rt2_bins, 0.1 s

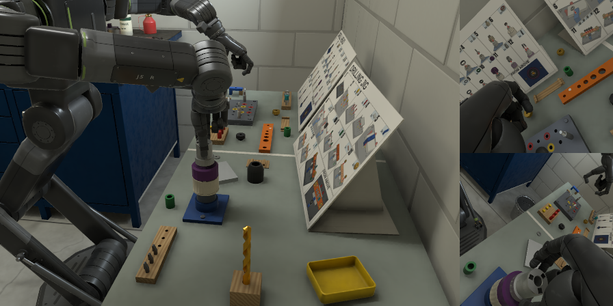R 433 -252 969, 0 0 -100, -23 97 0, 44, tips 15 17 124, 23 76 126, 6 76 125, -10 40 66, -21 39 60. L 432 273 972, 0 0 -100, -100 0 0, 33, tips 15 -14 108, 16 -80 109, 6 -44 74, -10 -41 66, -22 -40 60. Base. Camera 595 -978 1334, -13 88 -46, 99 14 -1

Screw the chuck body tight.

0 128 128 128 128 128 167 138 128 128 128 128 128 128 128 128 128 128 128 128 128 128 128 128 128 128 128 128 128 168 128 128 128 128 128 128 128 128 128 128 128 128 128 128 128 128 128 128
